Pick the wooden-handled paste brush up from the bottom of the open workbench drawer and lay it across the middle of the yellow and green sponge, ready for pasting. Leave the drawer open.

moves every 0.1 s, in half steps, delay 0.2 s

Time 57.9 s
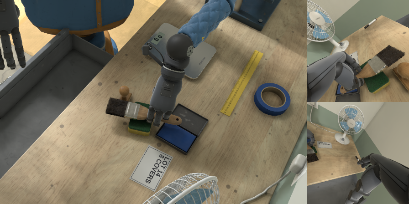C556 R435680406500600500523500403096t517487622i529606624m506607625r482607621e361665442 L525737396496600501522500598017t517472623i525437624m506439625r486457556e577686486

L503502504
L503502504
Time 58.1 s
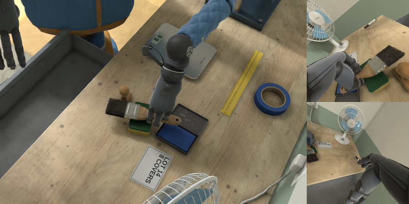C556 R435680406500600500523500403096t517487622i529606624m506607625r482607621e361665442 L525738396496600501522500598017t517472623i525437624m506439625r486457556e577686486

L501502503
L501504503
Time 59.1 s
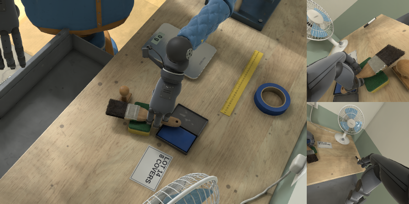C556 R435680406500600500523500403096t517487622i529606624m506607625r482607621e361665442 L525740396496600501522500598017t517472623i525437624m506439625r486457556e577687487

Lt501492498i500501499m500502498r500501502
Lt500503500i501492500m500491500r500501505
Lt500511501i501486501m500485500r500500507
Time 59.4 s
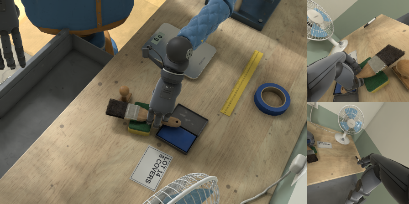C556 R435680406500600500523500403096t517487622i529606624m506607625r482607621e361665442 L525740396496600501522500598017t517472623i525437624m506439625r486457556e577687486

Lt500512500i501487500m500485500r500500507
Lt500509500i501489500m500492500r500501505
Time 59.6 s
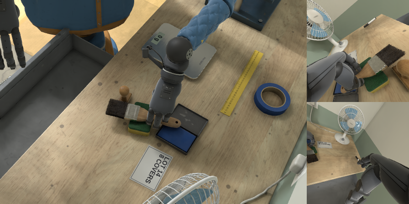C556 R435680406500600500523500403096t517487622i529606624m506607625r482607621e361665442 L525740396496600501522500598020t517473623i525435624m506436625r487458559e577687486

Li501493500r500501503
Lt500501500
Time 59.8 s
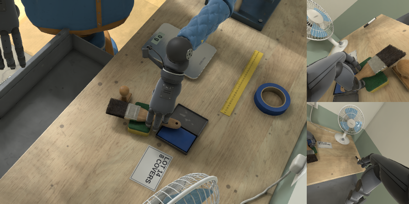C556 R435680406500600500523500403096t517487622i529606624m506607625r482607621e361665442 L525740396496600501522500598038t517481624i526425625m506425625r487458563e577687486

Li500499500
Li500501500
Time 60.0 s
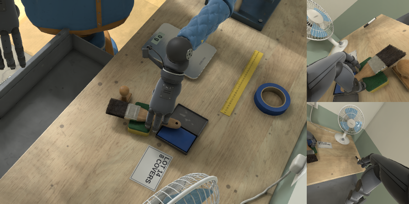C556 R435680406500600500523500403096t517487622i529606624m506607625r482607621e361665442 L525740396496600501522500598046t517484623i527420625m506422625r487459566e577687486

Li500502500
Li500502500
Li500502500
Lt500503500i500498500m500497500
L502496505t500509500i501491500m500491500
L502490505t500514500i501485500m500486500
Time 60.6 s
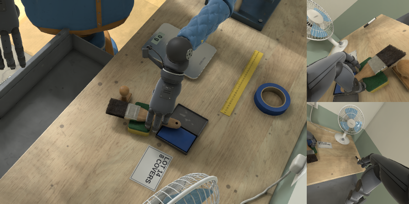C556 R435680406500600500523500403096t517487622i529606624m506607625r482607621e361665442 L525740396496600501522500598045t517484623i526421625m506422625r487459566e577687486

L503480504t500517500i502483500m500483500e489488487
L503472504t500517499i501488500m500483499
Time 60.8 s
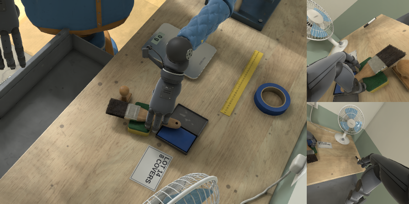C556 R435680406500600500523500403096t517487622i529606624m506607625r482607621e361665442 L525740396496600501522500598052t517488623i527418625m506419625r487459566e577687487

L503466504t500513499i501489499m500487500
L504460505
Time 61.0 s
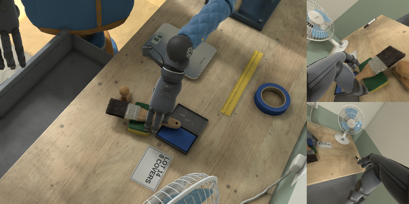C556 R435680406500600500523500403096t517487622i529606624m506607625r482607621e361665442 L525738396496600501522500598074t517498624i528406625m506408625r487459566e577686487

L504452505m500497500
L502450505
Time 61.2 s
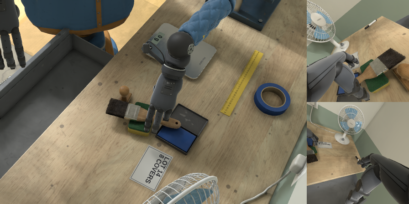C556 R435680406500600500523500403096t517487622i529606624m506607625r482607621e361665442 L525735396496600501522500598094t517509623i529399625m506398625r487459566e577684487

L501448507500498500500
L501446512
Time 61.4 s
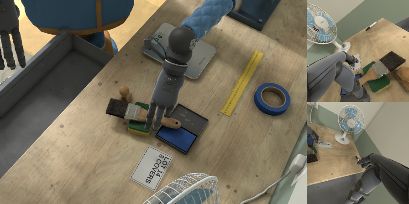C556 R435680406500600500523500403096t517487622i529606624m506607625r482607621e361665442 L525730396496600501522500598095t517511623i529395624m506395625r487459566e578682487

L500444518501496498500e490468493
L497446523501492498500
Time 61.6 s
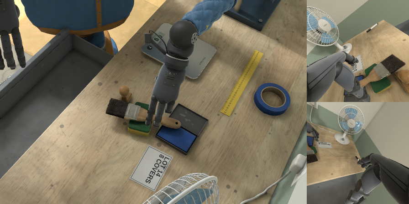C556 R435680406500600500523500403096t517487622i529606624m506607625r482607621e361665442 L525724397496600501522500598095t517511622i529395624m506395625r487459566e578680487

L495448527499492497500
L494452529499492497500
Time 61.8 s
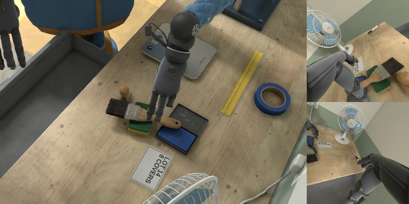C556 R435680406500600500523500403096t517487622i529606624m506607625r482607621e361665442 L525718398496600501520500598095t517511622i529395624m506395625r487459566e578676488

L496456529502490496500
L496460529502490496500
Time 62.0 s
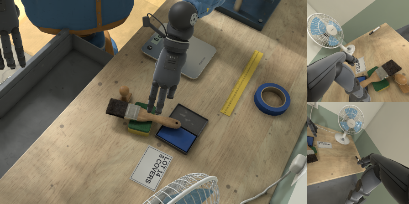C556 R435680406500600500523500403096t517487622i529606624m506607625r482607621e361665442 L525712401497600500517500599095t517511622i529395624m506395625r487459566e579673489

L496468525499492497500
L496474521
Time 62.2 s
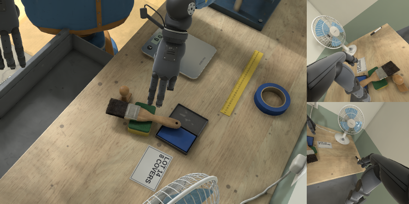C556 R435680406500600500523500403096t517487622i529606624m506607625r482607621e361665442 L524708404498600500513500599095t517511622i529395624m506395625r487459566e579670490

L498482517500496500500
L499488511
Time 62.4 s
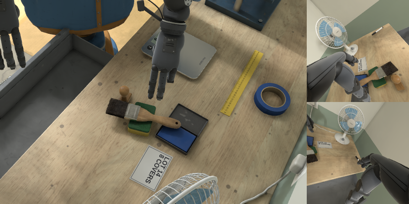C556 R435680406500600500523500403096t517487622i529606624m506607625r482607621e361665442 L524704406499600500510500599095t517511622i529395624m506395625r487459566e579668491

L501496507
hold
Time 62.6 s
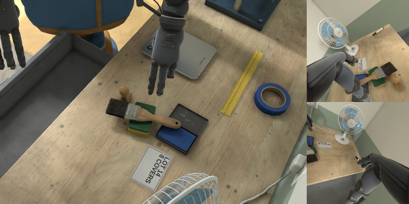C556 R435680406500600500523500403096t517487622i529606624m506607625r482607621e361665442 L523702408500600500509500600095t517511622i529395624m506395625r487459566e579667491

hold
hold
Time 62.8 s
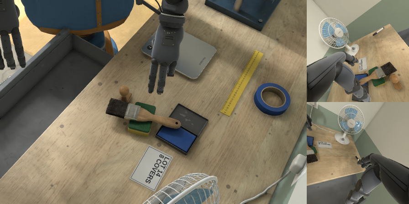C556 R435680406500600500523500403096t517487622i529606624m506607625r482607621e361665442 L523701408500600500508500600095t517511622i529395624m506395625r487459566e579667491

hold
L501498503
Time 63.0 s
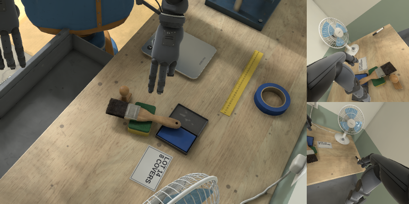C556 R435680406500600500523500403096t517487622i529606624m506607625r482607621e361665442 L523701408500600500508500600095t517511622i529395624m506395625r487459566e579667491

hold
hold
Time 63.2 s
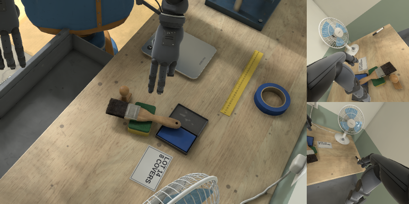C556 R435680406500600500523500403096t517487622i529606624m506607625r482607621e361665442 L523701408500600500508500600095t517511622i529395624m506395625r487459566e579667491

hold
hold
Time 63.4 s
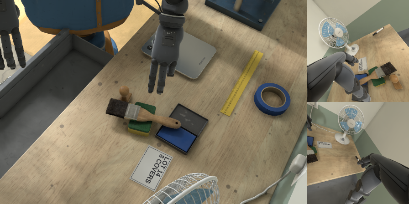C556 R435680406500600500523500403096t517487622i529606624m506607625r482607621e361665442 L523701408500600500508500600095t517511622i529395624m506395625r487459566e579667491

done
